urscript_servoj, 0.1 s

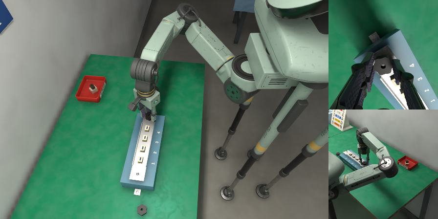R joints 54 111 -73 121 -64 93 23, 598 81 100, 0 0 -100, -75 66 0, 33. Torso joints 554. Base. Camera 528 599 857, 1 -58 -81, -100 1 -2
servoj([0.9341, 1.9312, -1.2713, 2.1058, -1.1109, 1.6289, 0.3941])
rq_move(185)
set_torso([0.554])
set_base([0.000, 0.000, 0.0000])

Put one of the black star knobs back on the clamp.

servoj([0.9436, 1.9470, -1.2799, 2.1107, -1.1017, 1.6114, 0.9288])
rq_move(255)
set_torso([0.553])
set_base([0.000, 0.000, -0.0004])
